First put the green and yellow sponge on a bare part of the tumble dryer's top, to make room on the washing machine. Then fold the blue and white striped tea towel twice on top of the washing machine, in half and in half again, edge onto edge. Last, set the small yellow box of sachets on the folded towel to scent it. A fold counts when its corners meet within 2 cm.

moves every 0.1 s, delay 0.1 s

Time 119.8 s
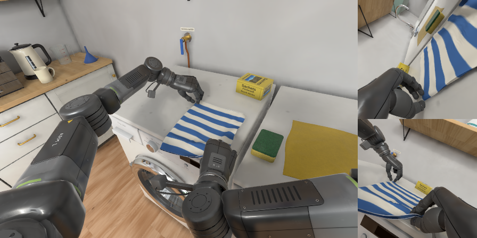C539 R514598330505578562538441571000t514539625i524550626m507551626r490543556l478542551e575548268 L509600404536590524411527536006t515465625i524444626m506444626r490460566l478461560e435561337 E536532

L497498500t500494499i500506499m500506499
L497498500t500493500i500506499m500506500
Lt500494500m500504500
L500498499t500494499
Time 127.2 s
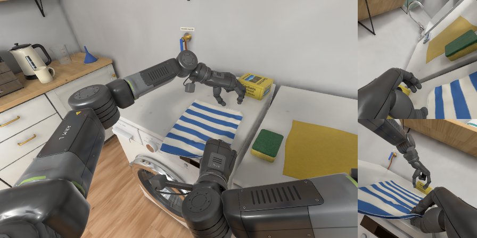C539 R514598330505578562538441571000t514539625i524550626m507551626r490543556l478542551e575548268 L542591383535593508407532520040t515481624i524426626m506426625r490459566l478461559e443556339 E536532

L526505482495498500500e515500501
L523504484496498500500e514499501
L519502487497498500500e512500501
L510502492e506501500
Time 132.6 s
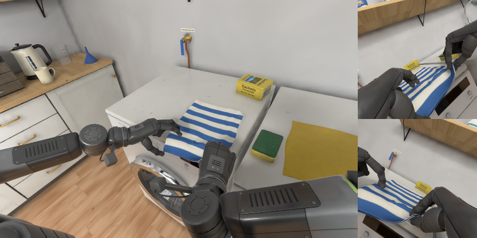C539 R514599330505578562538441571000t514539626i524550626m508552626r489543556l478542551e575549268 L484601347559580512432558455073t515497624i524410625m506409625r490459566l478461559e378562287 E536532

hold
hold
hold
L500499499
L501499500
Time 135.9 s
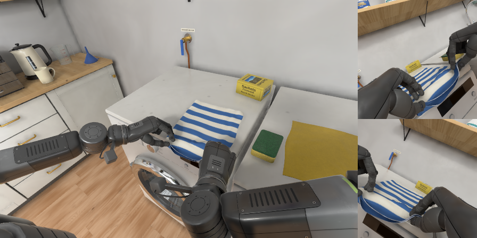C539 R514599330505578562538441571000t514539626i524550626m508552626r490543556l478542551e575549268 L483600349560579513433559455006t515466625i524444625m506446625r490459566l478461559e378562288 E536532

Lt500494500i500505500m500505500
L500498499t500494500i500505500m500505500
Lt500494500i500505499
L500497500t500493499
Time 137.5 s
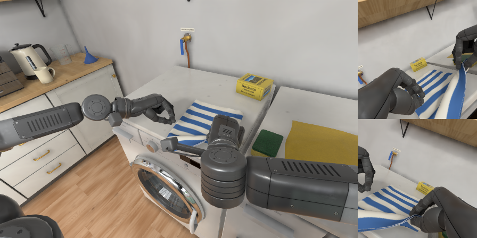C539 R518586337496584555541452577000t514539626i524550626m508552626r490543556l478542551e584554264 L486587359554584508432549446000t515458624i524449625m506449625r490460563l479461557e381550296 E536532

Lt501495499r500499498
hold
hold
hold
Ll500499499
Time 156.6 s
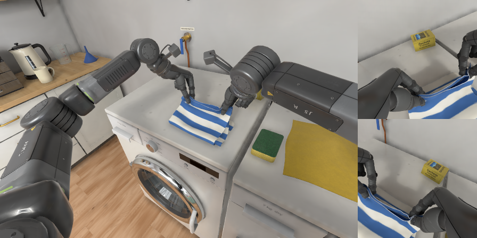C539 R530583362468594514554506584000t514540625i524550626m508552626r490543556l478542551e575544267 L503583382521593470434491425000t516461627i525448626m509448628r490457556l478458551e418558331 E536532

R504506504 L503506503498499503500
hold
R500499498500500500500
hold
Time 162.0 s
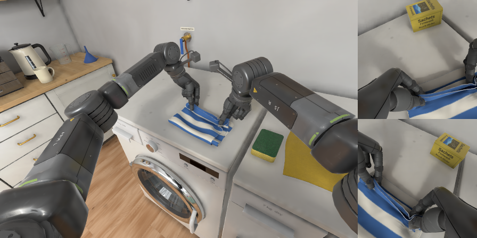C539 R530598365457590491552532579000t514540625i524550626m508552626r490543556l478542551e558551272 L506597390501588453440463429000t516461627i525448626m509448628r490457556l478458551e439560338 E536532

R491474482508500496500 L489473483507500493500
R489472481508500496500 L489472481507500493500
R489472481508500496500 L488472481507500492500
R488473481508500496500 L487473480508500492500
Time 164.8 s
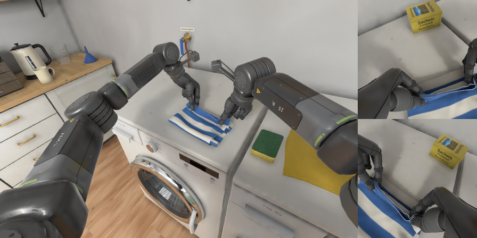C539 R531598366456589492551532580000t514540625i524550626m508552626r490543556l478542551e561551272 L506598390503588452440463429000t516461627i525449626m509448628r490457556l478458551e439560338 E536532

R501498498500500500500
hold
R500499498
hold
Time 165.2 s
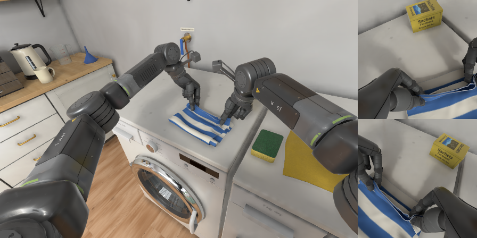C539 R531598366456589492551533579000t514540625i524550626m508552626r490543556l478542551e559552272 L506598390502588452440462429000t516461627i525449626m509448628r490457556l478458551e440560338 E536532

hold
hold
R500498497502500498500t502519493i498492497m498491495 L501498497503500498500t501477492i497509496m496511493r500500501
R501498497505500496500t501506497i500504501m498501498r500500503l500500502 L501498496506500496500t500491496i499499499m498500496r500501504l501502502
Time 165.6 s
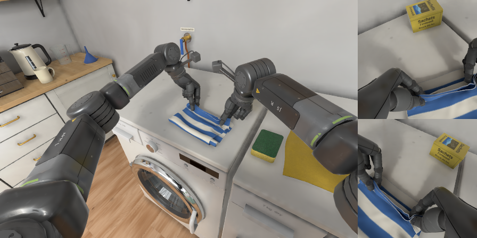C539 R531598366456589492551532580000t514540625i524550626m508552626r490543556l478542551e559552272 L507598390502588452440463429000t516461627i525449626m509448628r490457556l478458551e440560338 E536532

R502498498507500494500t501491498i500513500m499513499r500496506l501497505 L500497497508500495500t499509499i500488500m499486500r500502508l500501505
R502497499508500494500t501485499i500513499m499515499r500496507l501496506 L500497499509500495500t500515499i500485501m500483500r500501506l500502505
R501497499508500493500t500483500i499515500m500514500r500498506l501498506 L501496501510500494500t500516499i499485500m499486499r500501503
R502497500509500493500t500491501i499509500m500506500r500501503 L501497502511500493500t500508499i499493499m499495498r500500502l500500502
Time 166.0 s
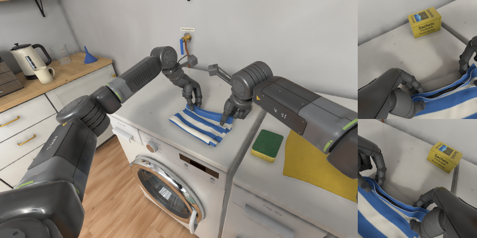C539 R532598367464593501553520582018t515530624i524562625m506565625r490539563l479538557e565551271 L507598390508593463438476426020t515470625i525436627m507434627r490459563l478461556e433562337 E536532

R503497501509500493500t500498500r500500502 L500496504512500493500r500500502l501500502
R504496501509500492500i500500499r500500501 L500496505512500493500
R505496502509500492500r500500501 L500495507511500493500r500500502l501500502
R505496503509500493500 L501496509510500494500r500501501
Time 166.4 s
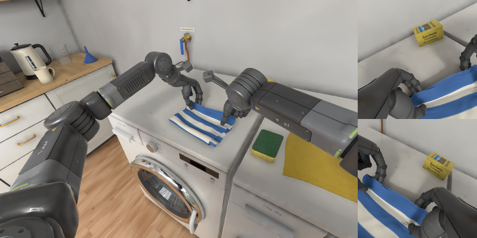C539 R533597368475596513555503584028t515525624i523568625m506568625r490540565l479539559e569550270 L508597393518596479436495423028t515475624i524432625m506431625r490459565l479461558e426564334 E536532

R506497504508500493500 L501496510510500494500e492501497
R506498504508500493500e501506500 L502496510510500494500
R505499503507500494500e501510500 L502496509509500494500
R504500502505500496500e500509500 L503498508507500496500
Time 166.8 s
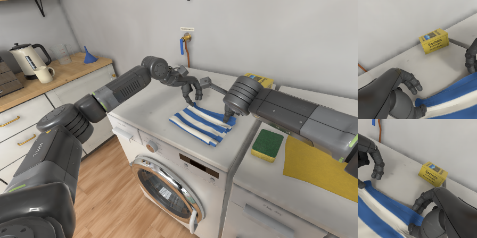C539 R536596371485596525554487583028t515525624i524568625m506568625r490540566l479539559e571550269 L509595398527596492436512424029t515475624i524431625m506431625r490460566l479461559e422565333 E536532

R504500503503500498500e498506501 L504501508504500498500
R504501504 L505502507502500499500
R503501502 L503500504
L501498501
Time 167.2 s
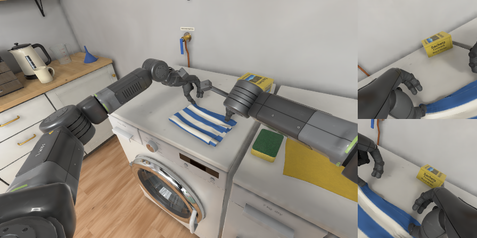C539 R538597373487595528554483583028t515525624i524568625m506568625r490540566l479539559e571552269 L510596402530595497437518425029t515475624i524431625m506431625r490460566l479461559e423566333 E536532

hold
hold
hold
R501489498 L500490500
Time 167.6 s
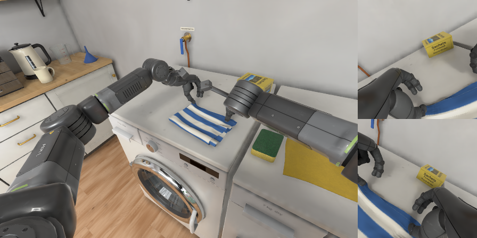C539 R538597373487595528554483583028t515525624i524568625m506568625r490540566l479539559e571552269 L510596402530595498437518425029t515475624i524431625m506431625r490460566l479461559e423566333 E536532

R501477498 L500479502
R503467496 L499470503
R504465492 L499468504501500500500
R509469483500501499500 L499472505505501501500
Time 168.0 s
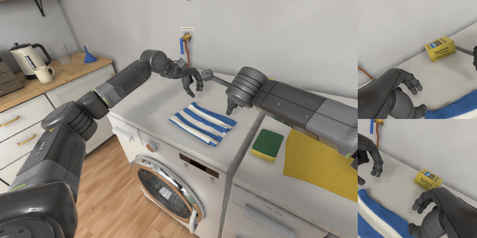C539 R538589372487595528554483583028t515525624i524568625m506568625r490540566l479539559e572548268 L510589404530595498437518425029t515475624i524431625m506431625r490460566l479461559e425564334 E536532

R513474474500502498500 L499476506511502501500
R519479463500504497500 L499478507515502501500
R522484456500504496500 L498479508516502501500
R524487452499504496500 L498480508515502501500
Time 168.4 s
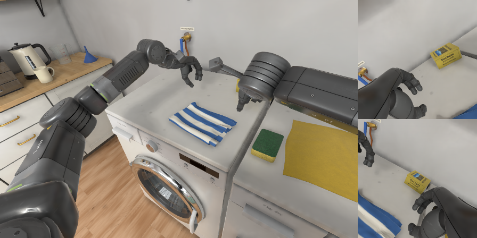C539 R545578360491595529556481580028t515525624i524568625m506568625r490540566l479539559e581540263 L509578408528595512434528430029t515475624i524431625m506431625r490460566l479461559e425561334 E536532

R524488451499505496500 L499483508514502501500
R524488451499505496500 L500487506511502500500
R524488452499504496500 L499491504507501500500
R524488453499504497500 L499495501504500500500
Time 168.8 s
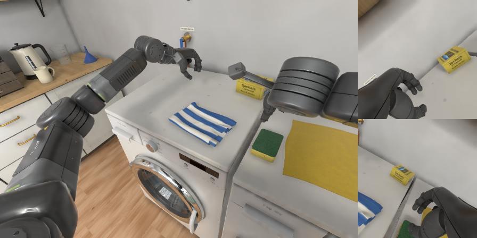C539 R555573341499596529560477577028t515525624i524568625m506568625r490540566l479539559e595534252 L509572412528592528432540438029t515475624i524431625m506431625r490460566l479461559e424561334 E536532

R524489452498505497500
R524490452498505497500
R525490452498505497500
R526491452498506497500
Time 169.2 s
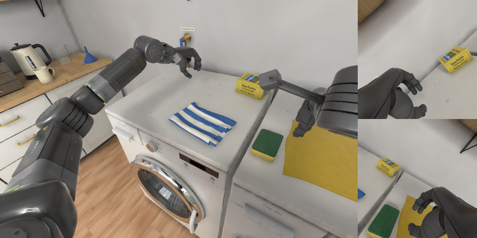C539 R565569321505596528564476573028t515525624i524568625m506568625r490540566l479539559e606530239 L509571413528591530432541439029t515475624i524431625m506431625r490460566l479461559e423561334 E536532

R526491452498506497500
R525492452498506497500
R526492451498507497500
R526493452498507498500
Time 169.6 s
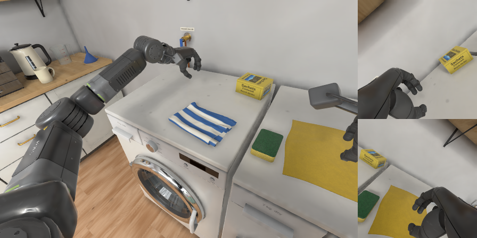C539 R576565301512596525569474567028t515525624i524568625m506568625r490540566l479539559e614527224 L508571413528591530432541439029t515475624i524431625m506431625r490460566l479461559e423561334 E536532

R526493452498506498500
R526493452498506497500
R526492452498506497500
R526492453498506497500
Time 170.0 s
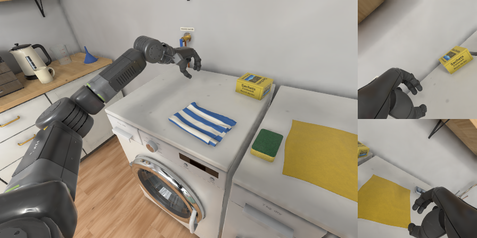C539 R587563282517596522574472561028t515525624i524568625m506568625r490540566l479539559e619527206 L508571413528591530432541439029t515475624i524431625m506431625r490460566l479461559e423561334 E536532

R526493453498506498500
R524494456498506498500
R521494460498505498500
R516495470499504498500
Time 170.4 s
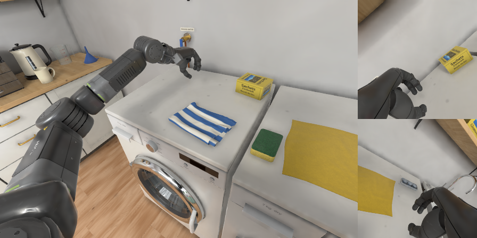C539 R597560263522596518578471556028t515525624i524568625m506568625r490540566l479539559e622531186 L508571413528591530432541439029t515475624i524431625m506431625r490460566l479461559e423561334 E536532

R512495480499503499500
R506496491
R502498497
hold
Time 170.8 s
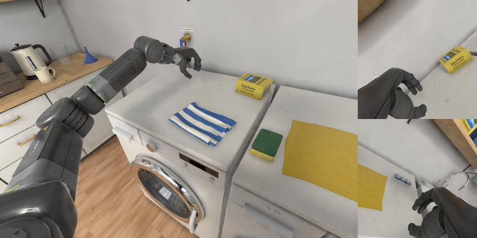C539 R601559256524596516579471553028t515525624i524568625m506568625r490540566l479539559e621535176 L508571413528591530432541439029t515475624i524431625m506431625r490460566l479461559e423561334 E536532

hold
hold
hold
L499498499
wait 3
L507501492499500501500e501497500
L515504485497500501500e503497501
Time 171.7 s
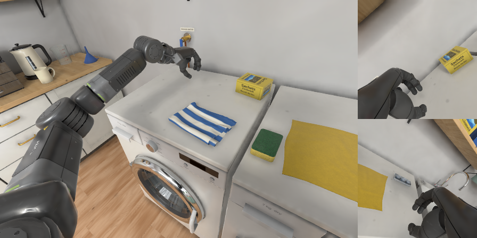C539 R601559256524596516579471553028t515525624i524568625m506568625r490540566l479539559e621535176 L508571413528591530432541439029t515475624i524431625m506431625r490460566l479461559e423561334 E536532

L525507477496500501500
L532511471494499502500
L536511467494499502500
L537511466494499502500
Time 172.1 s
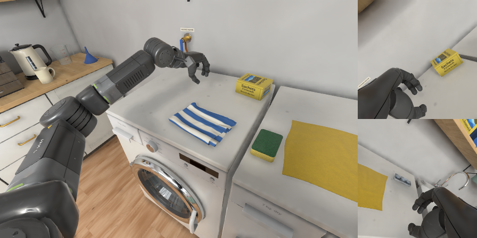C539 R601559256524596516579471553028t515525624i524568625m506568625r490540566l479539559e621535176 L518575405526593525432536436029t515475624i524431625m506431625r490460566l479461559e426561335 E536532

L538512465494499502500
L537512466494499502500
L534514468494499501500e522502505
L529515471495499501500
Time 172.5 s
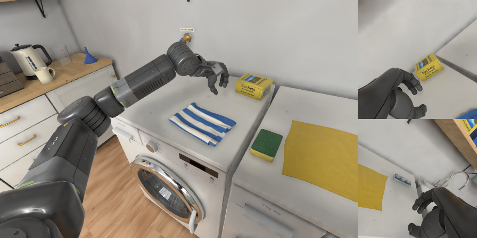C539 R601559256524596516580471553028t515525624i524568625m506568625r490540566l479539559e621535176 L533580390523596517432528432029t515475624i524431625m506431625r490460566l479461559e435563338 E536532

L524516475
L521518476
L518519479
L517520479
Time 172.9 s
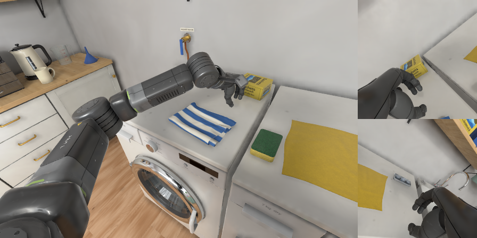C539 R601559256524596516580471553028t515525624i524568625m506568625r490540566l479539559e621535176 L543587381522597513433525430029t515475624i524431625m506431625r490460566l479461559e441565339 E536532

L514517483
L510512487
L505506493
hold
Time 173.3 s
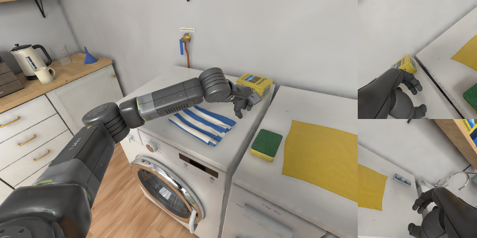C539 R601559256524596516580471553028t515525624i524568625m506568625r490540566l479539559e621535176 L550594373522597513433525430029t515475624i524431625m506431625r490460566l479461559e445569339 E536532

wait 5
L499499500
hold
hold
hold
L493500496
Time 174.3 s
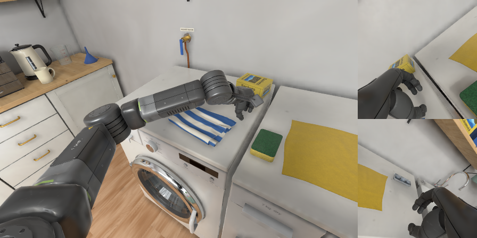C539 R601559256524596516580471553028t515525624i524568625m506568625r490540566l479539559e621535176 L550596372522597513433525430029t515475624i524431625m506431625r490460566l479461559e446570339 E536532

L487502493
L484504493
L487506494
L492508497
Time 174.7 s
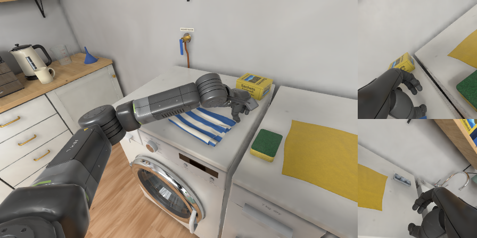C539 R601559256524596516580471553028t515525624i524568625m506568625r490540566l479539559e621535176 L546597370522597513433525430029t515475624i524431625m506431625r490460566l479461559e441570338 E536532

L496508499
L497505501
L496501502e497496500
R499499499 L495500504
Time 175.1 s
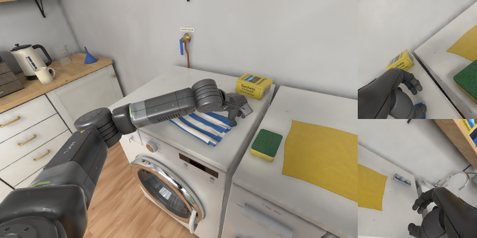C539 R601559256524596516580471553028t515525624i524568625m506568625r490540566l479539559e621535176 L544600370522597513433525430028t515474624i524431625m506431625r490460566l479461559e439572337 E536532

L494500505
L494500505
L495499505
L496495503t499502501
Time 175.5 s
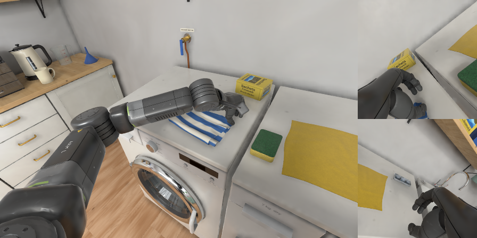C539 R601559256524596516580471553028t515525624i524568625m506568625r490540566l479539559e621535176 L542600372522597513432525431027t516473624i524431625m506431625r490460566l479461559e437571337 E536532

L499490501
L504485499500500500500
L509483498
L514487499t500499499
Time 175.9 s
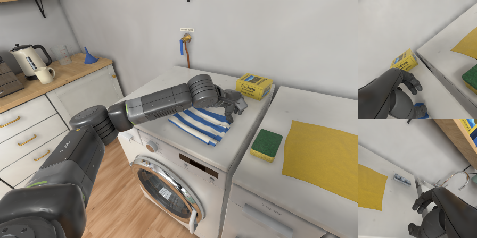C539 R601559256524596516580471553028t515525624i524568625m506568625r490540566l479539559e621535176 L542597372522597513433524430029t515475625i524431625m506431625r490460566l479461559e438569337 E536532

L517493500
L512498500
hold
hold
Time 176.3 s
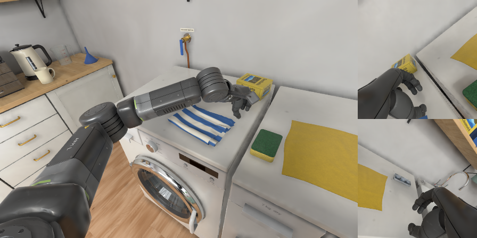C539 R601559256524596516580471553028t515525624i524568625m506568625r490540566l479539559e621535176 L548594372522597513432524430028t515474624i524431625m506431625r490460566l479461559e444569339 E536532

hold
L492499508
L485500516
L480501521
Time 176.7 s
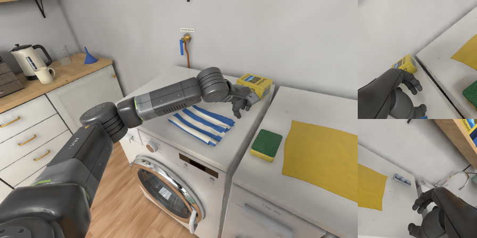C539 R601559256524596516580471553028t515525624i524568625m506568625r490540566l479539559e621535176 L547594374522597513433524430028t515474624i524431625m506431625r490460566l479461559e443569339 E536532

L478501522
L478501523
L478500523
L481500520e490495499
